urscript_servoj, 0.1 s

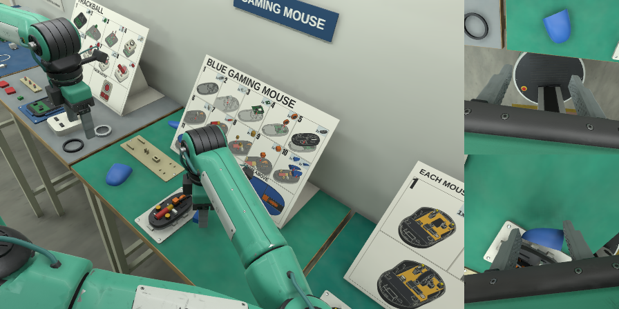R joints 62 59 -64 123 -101 99 -67, 469 -275 848, -1 -1 -100, -79 -61 1, 56. L joints 94 28 -80 122 -80 98 -96, 420 53 982, 0 0 -100, -20 -98 0, 77. Torso joints 544. Camera 76 -563 1478, 65 37 -67, 55 -83 7
servoj([1.0761, 1.0216, -1.1186, 2.1520, -1.7659, 1.7360, -1.1700]) # right
rq_move(124) # right
servoj([1.6480, 0.4894, -1.3914, 2.1363, -1.4001, 1.7109, -1.6790]) # left
rq_move(76) # left
set_torso([0.544])

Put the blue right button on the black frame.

servoj([1.0800, 0.9824, -1.1169, 2.1416, -1.7745, 1.7537, -1.0260]) # right
rq_move(128) # right
